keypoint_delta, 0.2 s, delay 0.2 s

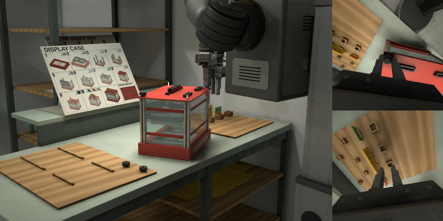R 226 308 1757, 0 100 0, 62 0 -78, 20. L 158 225 1483, 0 100 0, -34 0 -94, 24. Base. Camera 454, 0 22 98, 100 0 0

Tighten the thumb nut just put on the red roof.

R500500500 L500500500474500507526500494 B500500500
